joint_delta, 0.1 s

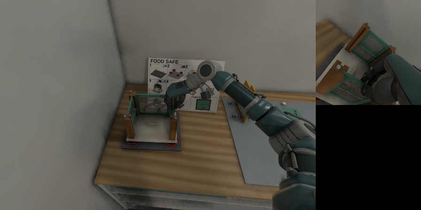R joints 49 49 -46 90 93 -72 -49, 553 -165 208, 3 4 -100, 25 97 5, 2, tips 15 38 125, 25 54 126, 7 55 125, -10 43 56, -22 41 51. Torso joints 848. Base. Head -10 48. Camera 131 -19 717, 65 -12 -75, -18 -98 0

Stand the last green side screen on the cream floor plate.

R499500500500500500499502t500500500i500502500m500502500r500500500l500500500
